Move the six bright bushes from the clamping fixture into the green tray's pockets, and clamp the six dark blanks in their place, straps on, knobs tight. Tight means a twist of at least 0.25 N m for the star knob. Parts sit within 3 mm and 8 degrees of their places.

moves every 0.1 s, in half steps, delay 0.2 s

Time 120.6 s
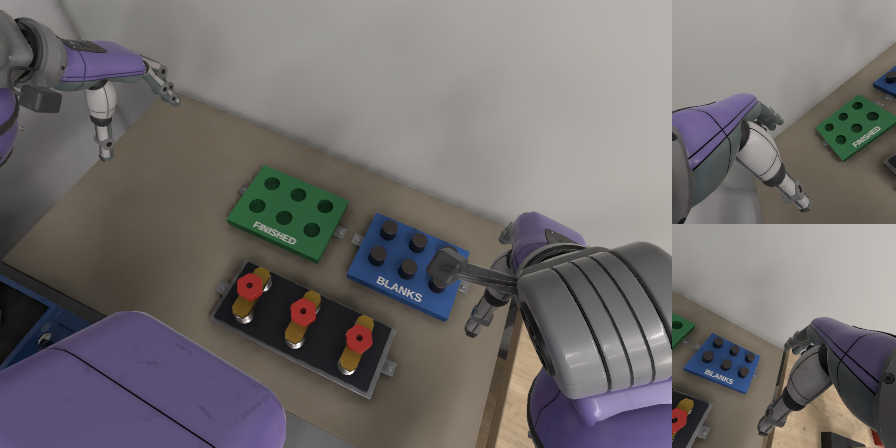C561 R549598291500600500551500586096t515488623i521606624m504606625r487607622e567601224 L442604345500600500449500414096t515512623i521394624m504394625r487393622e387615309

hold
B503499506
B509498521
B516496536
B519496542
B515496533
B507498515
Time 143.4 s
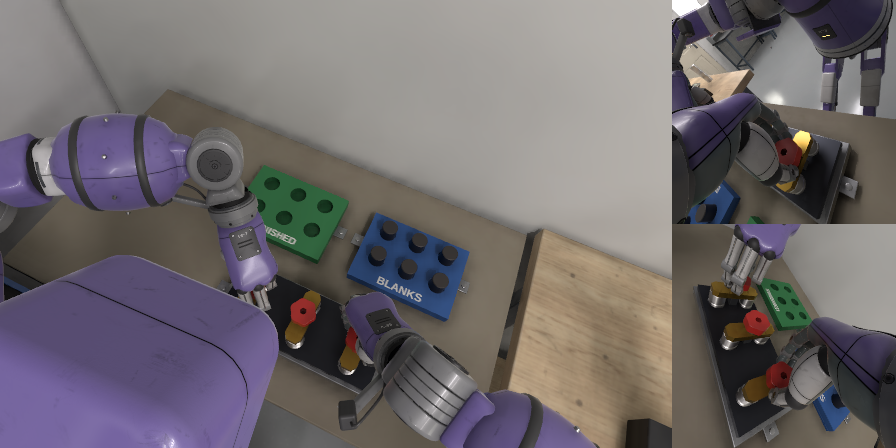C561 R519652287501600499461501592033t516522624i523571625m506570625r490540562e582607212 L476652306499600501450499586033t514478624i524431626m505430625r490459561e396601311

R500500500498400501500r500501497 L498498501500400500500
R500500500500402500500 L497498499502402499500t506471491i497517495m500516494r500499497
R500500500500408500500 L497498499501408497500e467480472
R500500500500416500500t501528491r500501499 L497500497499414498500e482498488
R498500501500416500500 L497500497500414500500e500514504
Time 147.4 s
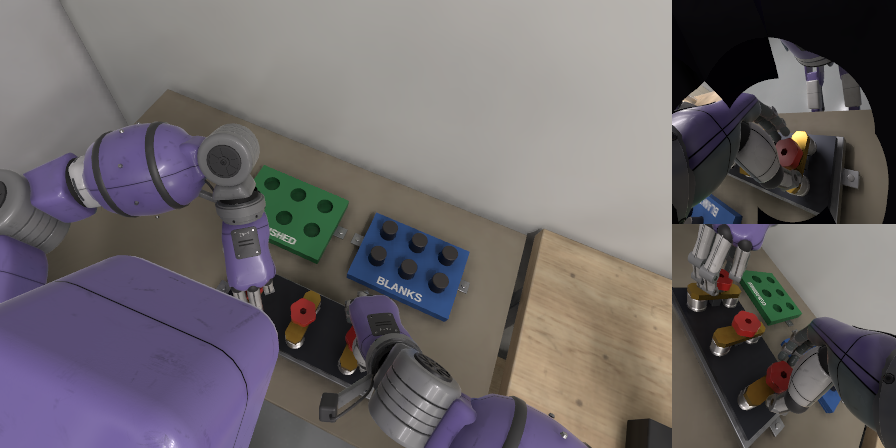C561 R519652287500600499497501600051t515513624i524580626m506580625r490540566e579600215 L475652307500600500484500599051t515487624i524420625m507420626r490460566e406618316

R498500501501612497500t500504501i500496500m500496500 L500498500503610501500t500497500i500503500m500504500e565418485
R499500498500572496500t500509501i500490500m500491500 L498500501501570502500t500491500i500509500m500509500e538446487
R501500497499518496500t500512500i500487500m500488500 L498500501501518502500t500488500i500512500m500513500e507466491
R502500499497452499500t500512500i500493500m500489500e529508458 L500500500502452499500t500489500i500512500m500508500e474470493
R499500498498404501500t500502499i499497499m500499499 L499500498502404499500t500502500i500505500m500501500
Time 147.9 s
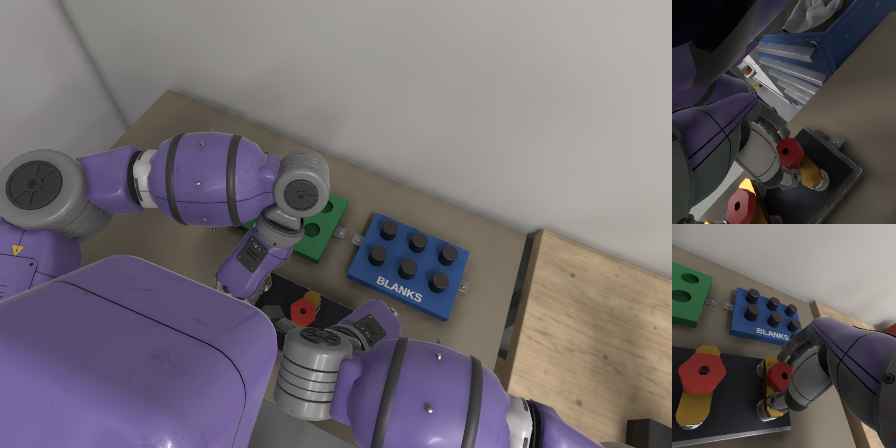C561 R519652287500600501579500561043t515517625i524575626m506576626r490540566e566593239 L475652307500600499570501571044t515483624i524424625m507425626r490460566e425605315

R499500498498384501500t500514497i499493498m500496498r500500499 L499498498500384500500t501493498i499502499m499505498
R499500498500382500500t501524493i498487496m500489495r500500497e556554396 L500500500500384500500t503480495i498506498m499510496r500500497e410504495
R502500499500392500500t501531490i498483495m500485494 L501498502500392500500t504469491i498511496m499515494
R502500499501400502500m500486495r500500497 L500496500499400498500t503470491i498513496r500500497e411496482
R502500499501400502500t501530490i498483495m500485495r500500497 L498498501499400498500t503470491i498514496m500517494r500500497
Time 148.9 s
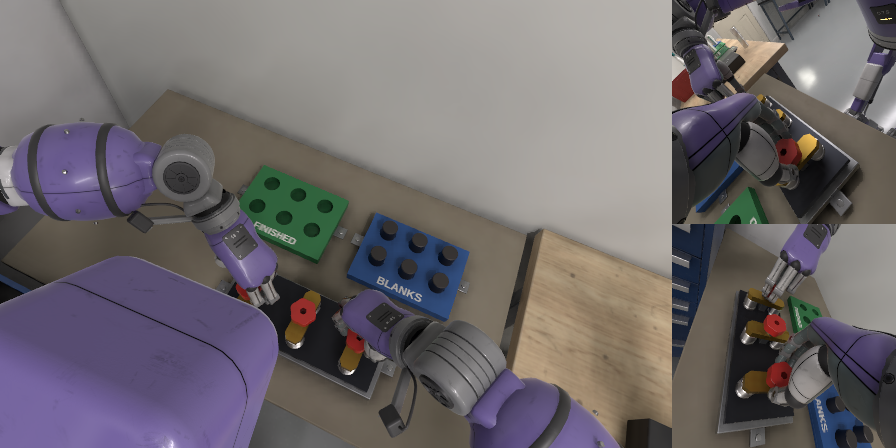C561 R519652287501600500431501572033t516523625i525569625m506571625r490540560e582611213 L476652306499600500421499562033t514478624i524431625m507430626r490460560e388601308

R499500503498410501500 L498498501501412497500r500499498e471474471
R499500503499416503500i497483495r500501499 L497498499500418500500e486490486
R499500503500416500500 L497498499500416500500e499508503
R499500503500416500500e465496570 L497498499501416502500e516514517
R499500503500412500500r500501499 L497498499503412501500e535514529
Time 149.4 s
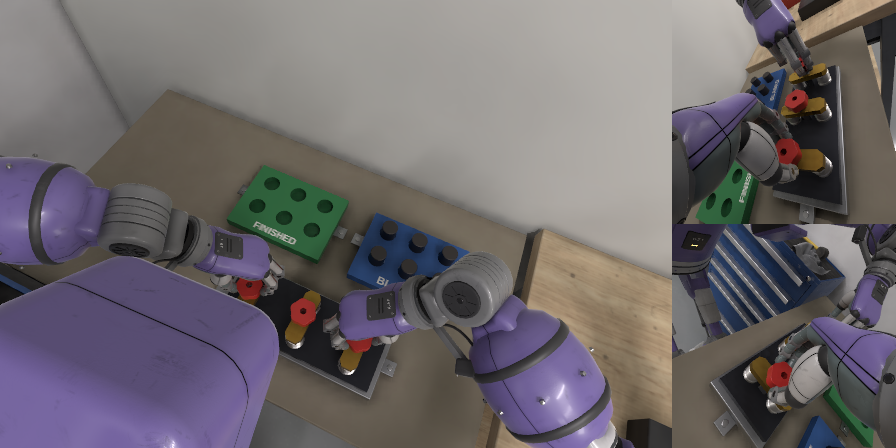C561 R519652287500600500400500495033t516523624i525570625m506571625r490541557e578619230 L476652306500600500402500481032t514478624i524431625m507429626r490458557e378595300

R498500501500400500500e450490576 L497500499503402501500t505472491i498515496m499519493r500499499e567506538
R496500501499386498500e442466575 L498500501501388502500e603494543
R496500501499378498500e437434564 L497500499501378502500
R496500501499380498500t500526492i498485496m500487495e436412549 L497500499503380501500t503476493i498513497m499516494
R496500500498414501500t500511498i499494499m500494499e451426528 L499500498503416501500t501490498i499506499m499507498
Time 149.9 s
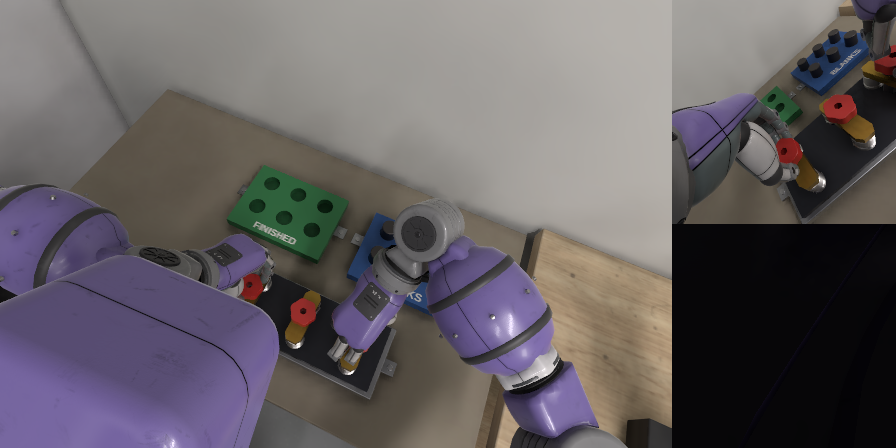C561 R519652287500600501440500420032t516523624i525570625m506571625r490543556e567615248 L476652307500600499451499413032t516478624i524430625m507429626r490457556e391597308

R496500500498460501500t500499500i500501500m500500501 L499498498501460502500t499500500i500499500m500499500
R496500500500488500500t500499500m500501500 Lt499501500i500499500m500499500
Rt499499500i500502500m500502500 Lt499501500i500499500m500498500
Rt499499500i500502500m500502500 L499500498t500502500i500498500m500498500
Rt499496500i500504500m500504500r500500501 Lt500504500i500496500m500496500r500500501
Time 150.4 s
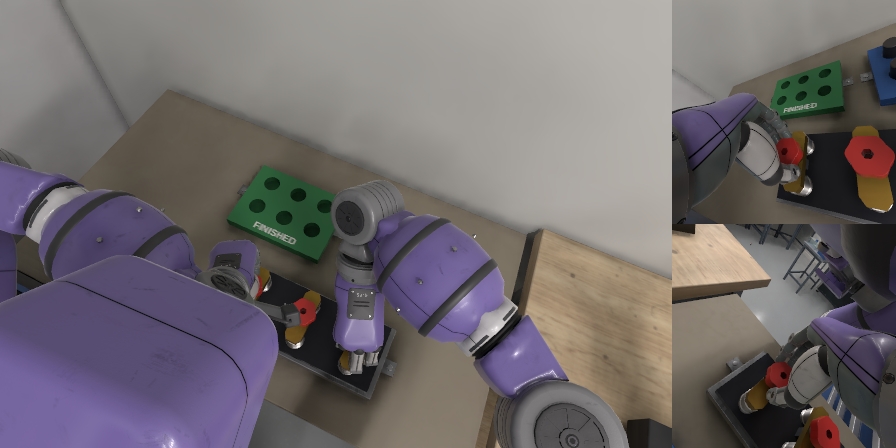C561 R519652287500600500497500400036t518520625i525571626m506572626r490543556e558602254 L476652307500600500512500401036t516479624i525428626m507427626r490457555e410592310

R500500500t498492500i499508500m500508500r500498505 Lt500507500i499491500m500493500r500502505
Rm500506500r500499505 Lm500495499r500501505
R500500500500522500500t499497500i499504500r500499505e502478488 L500500500500522500500t499503500i499497500r500501505
R500500500500570500500t499501500r500499505e518472469 L501500502500570500500r500501505e427518495
R500498500500604500500r500499505 L498500501500604500500r500501505
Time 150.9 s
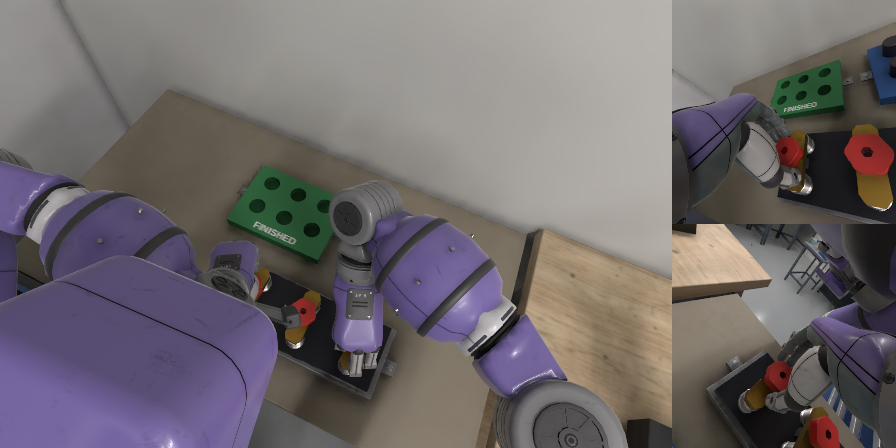C561 R519652287500600500497500400051t516513625i524579626m506579626r490541560e558602254 L476652306500600500511500401050t516486624i524420626m507420626r490458559e410592310

R500500500500616500500 L498500501500616500500
R502500499501614502500 L498500501499614498500e388552472
R502498499501606502500 L500498500499606498500
R502498499501600502500e549514422 L500498500501600497500
R500500500501598502500 L501500502499598498500
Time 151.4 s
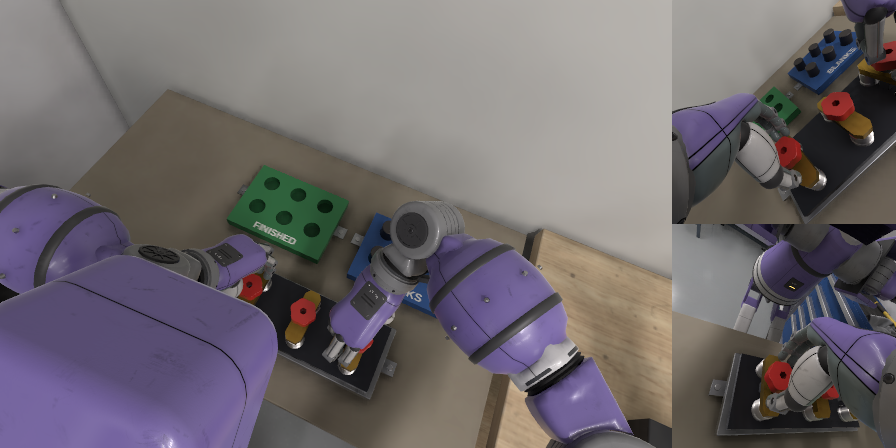C561 R519652287501600500422501437051t515514625i524580626m506580626r490540566e568600241 L476652306499600499432499427051t515487624i524420626m507420625r490459566e385602307

R500500500501596502500 L501500504499596498500
R500498500501596502500e530510424 L501498504499596498500e515548516
R502498499501598502500 L501500502497598499500
R502498499501598502500 L500502500497598499500
R500498500503594501500e498466447 L500500500500594500500
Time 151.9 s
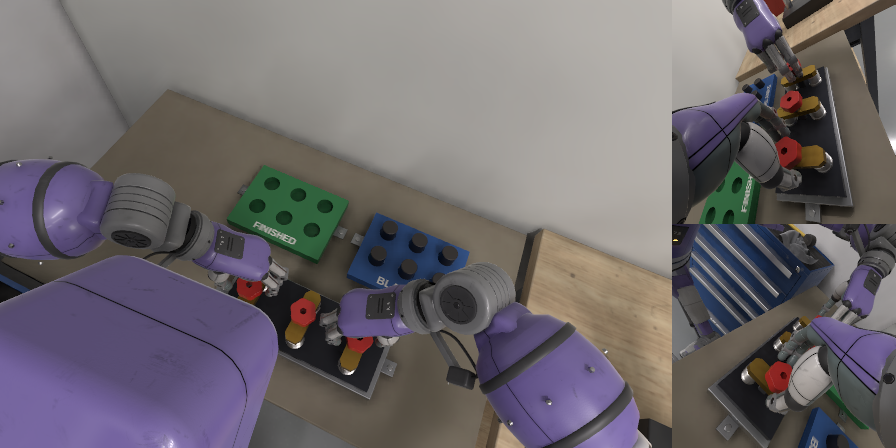C561 R519652287501600499403501523051t515514625i524580626m506580626r490540566e578602221 L476652307499600501400499509051t515487624i524420626m507420625r490459566e379612306

R497498499502586499500e495468465 L500500500500588500500
R497500499500580500500e499492487 L502500499500582500500
R500502500500582500500e504514509 L502500499501582502500
R500500500500588500500e502520532 L500500500501586502500
R500498500502594499500e495520558 L500500500501594502500
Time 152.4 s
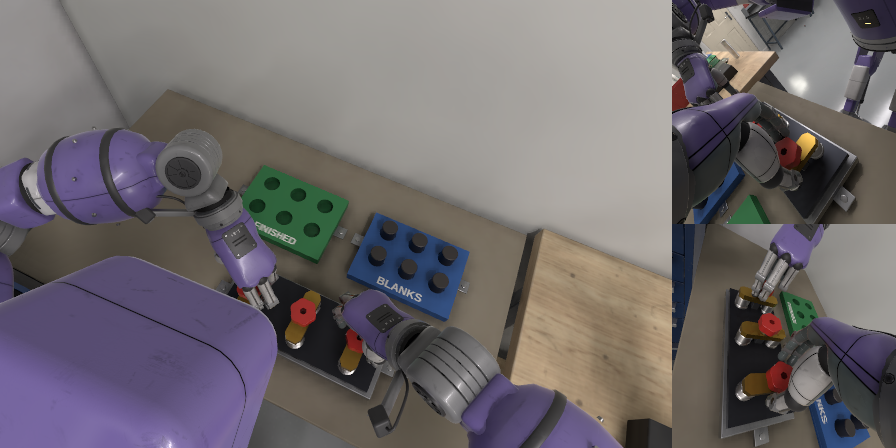C561 R519652287501600499452501587051t515514625i524580626m506580626r490540566e579597210 L475652307501600500441500580051t515487624i524420626m507420625r490459566e394617313

R498500501502606499500e483508587 L500502500501606502500e594492510
R499500503500618500500 L502500499501616502500e594462504
R499500503500622500500 L502500499503620501500e585430492
R500498500501610497500t500504500i500496500m500495500e429450597 L500498500503608501500t500496500i500504500m499504500e566414482
R499500498499564498500t500510500i500490500m500490500 L498498501503564501500t500490500i500510500m499509500e537440485
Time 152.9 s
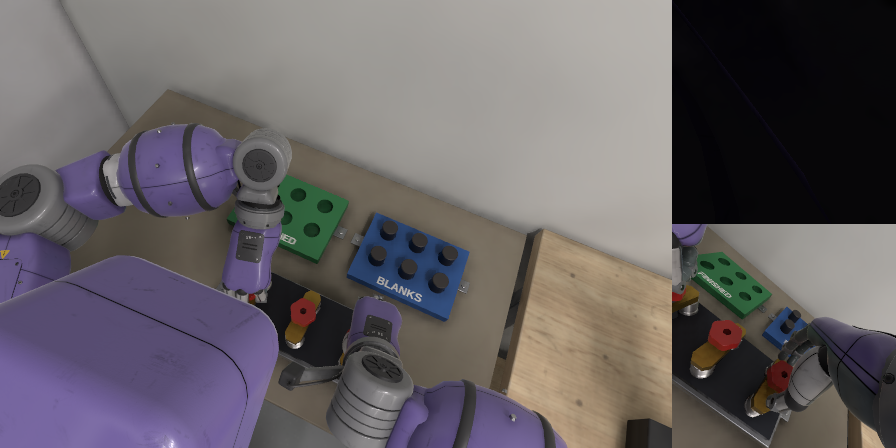C561 R519652287499600500540501592051t515514625i524580626m506580626r490540566e575599227 L476652306501600499527501596051t515487624i524420626m507420625r490459566e416615317

R499500498499510498500t500512500i500488500m500487500 L498498501501510502500t500488500i500512500m500512500e507466491
R502500499497448499500m500495500 L498500501501446502500t500489500m500511500e473478496
R499502498497402499500t500506498i499498499m500497498r500500499 L500500500502400499500t501502500i500501500m500505500
R499502498500384500500t500518495i498494498m500492496r500500497e566550394 L500500500502384499500t503492498i499505498m500503498
R499502498500384500500t501528490i498488496m500487494 L499502503500384500500t504479495i499511497m500508496r500500498
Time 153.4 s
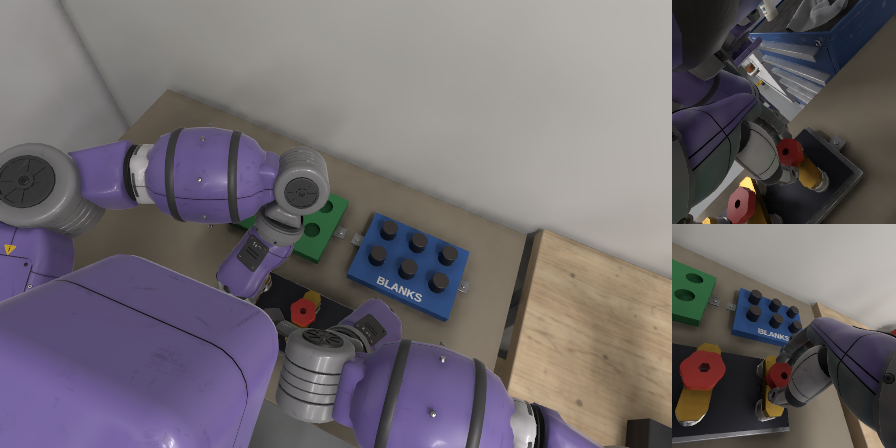C561 R519652287499600500569500572035t516521625i524571626m506572627r490540566e569594236 L476652307500600500558501581035t513480625i524430626m506430626r490459566e423601314

R502500499500390500500t501526491r500500497 L499500503500390500500t505468491i498515496m500512495r500500497
R500500500501400502500t501528491i499484496m500483495r500500497 L498500501499398498500t505469490i498515496m499513495e411496482
R501498502501400502500t500528491 L498500501499400498500t506469490i498516495m499514495r500500497
R501498502501402502500i498485496r500500497 L497500499499402498500r500500497
R501498502501402502500e503540518 L497498499499400498500e417510471
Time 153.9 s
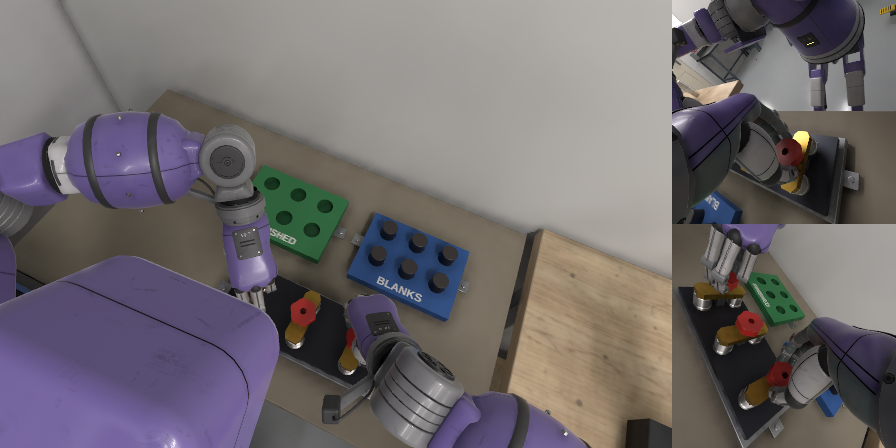C561 R519652287500600499475501597033t517524624i524570625m506572625r490541562e581606214 L476652307500600501462499593033t513479624i524431625m506431625r490459563e400601312

R501500502501400502500i498487496r500501497e500548543 L497498499499398498500r500499497
R499500503500400500500 L497500499499400498500
R498500501500404500500 L497500499499402498500
R499500503498410501500m499485495r500501498 L497500497499410498500i497517496r500499498
R499500503498412501500 L499500496500414500500e487492490
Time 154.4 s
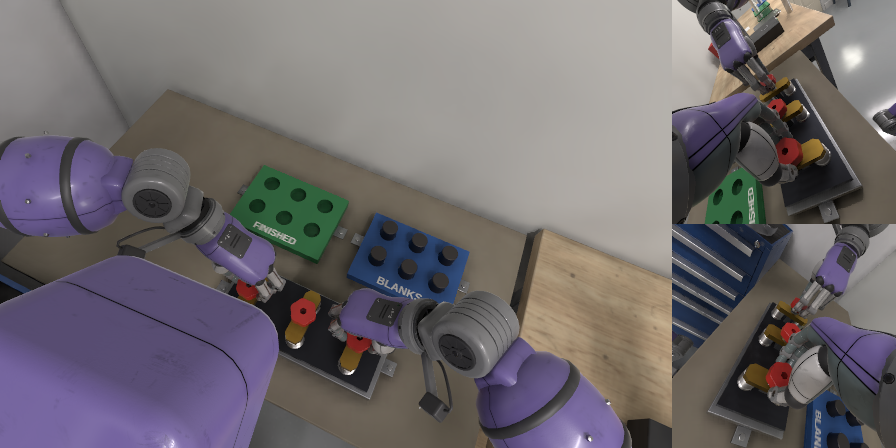C561 R519652287501600500408501540032t517523624i524570625m507571625r490541558e581616220 L476652307499600501404499527032t513478624i524430625m506431625r490458559e381600304

R498500501500414500500 L499500496500414500500e503512507
R498500501500410500500e462494573 L499500496500410500500e522518522
R496500501499406498500 L499500496500406500500e548520535
R496500501499396498500t498529490i498487497r500501500e449484576 L500500496500396500500e580508544
R496500501499384498500e443456572 L501500497500382500500
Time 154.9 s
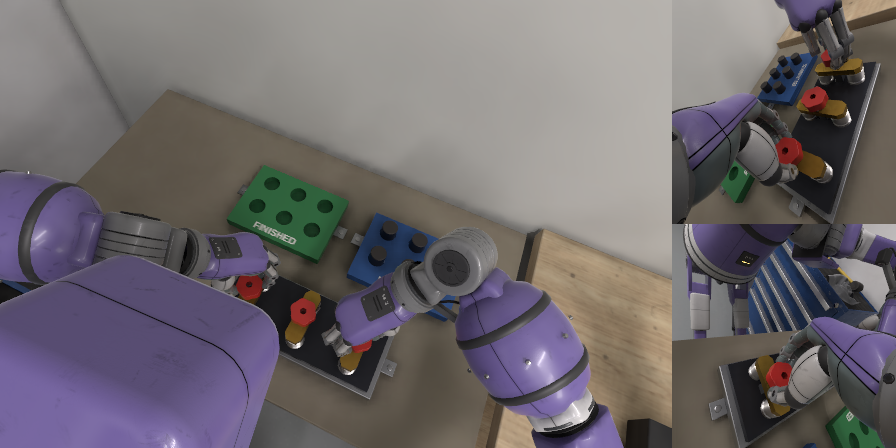C561 R519652287500600501408500460032t517523624i524570625m506571625r490542556e574619238 L476651307499600500414499448032t513477624i523430626m506430625r490457557e380599303

R496500501499380498500e439424557 L501500497502380499500
R496500500499390498500t498521495i499490498m500490497e441414541 L501500497502390499500t504479495i499513497m500510497e620452510
R496500500499428498500t499506499i500497499m500497499e458436523 L501500497502426499500t501494499i500504499m500503499
R496500500499472498500t500499500i500501500m500501500 L501500497503470501500t500501500i500499500m500499500
Ri500502500 Lt500501500i499498500m500499500
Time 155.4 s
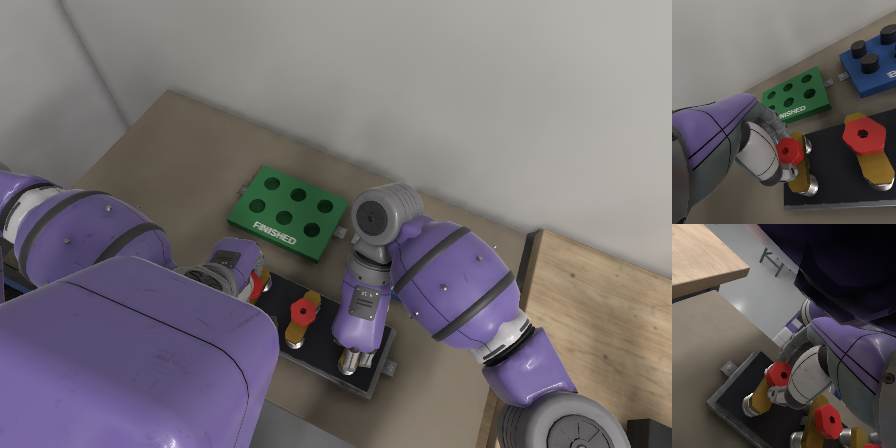C561 R519652287499600501485500401033t517523624i524570625m506571626r490543556e560605253 L476651307500600499498499400033t514478624i524430626m506430625r490457557e406593310

R498500501t499499500i500502500m500502500 Lt500502500i499498500m500499500
Rt499498500i500502500m500502500 Lt501502500i500498500m500498500
Rt498494500i499506500m500506500r500499502 Lt501505500i500494500m500494500r500501502
Rt497492500i499508500m500507500r500498506 Lt501507500i500493500m500491500r500501505
Rt498495500i500505500r500497507e499494498 Lt501505500m500494500r500502506
